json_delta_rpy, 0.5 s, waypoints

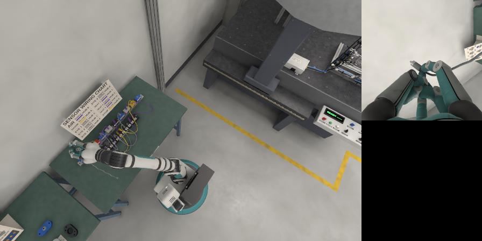R 508 284 1604, 91 36 -21, -35 93 9, 21, tips 0 23 109, 10 -2 144, -16 -18 82, -5 8 143, -23 -7 146. Base. Camera -33 178 2529, 21 -33 -92, -80 -59 3

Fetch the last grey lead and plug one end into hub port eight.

{"arm": {"position": {"x": 0.0, "y": 0.0, "z": 0.1}, "rotation": {"roll": 0.1, "pitch": -0.1, "yaw": 0.0}, "grip": 0.12, "thumb": {"thumb_x": 0.0, "thumb_y": 4.4, "thumb_z": -9.2}, "index": {"index_x": -6.4, "index_y": 4.9, "index_z": -4.4}, "middle": {"middle_x": 3.0, "middle_y": 1.5, "middle_z": 11.3}, "ring": {"ring_x": 6.1, "ring_y": -6.5, "ring_z": -5.3}, "little": {"little_x": 0.0, "little_y": 0.1, "little_z": 0.0}}, "base": {"forward": -0.1, "left": 0.0, "turn_left": 0.0}}
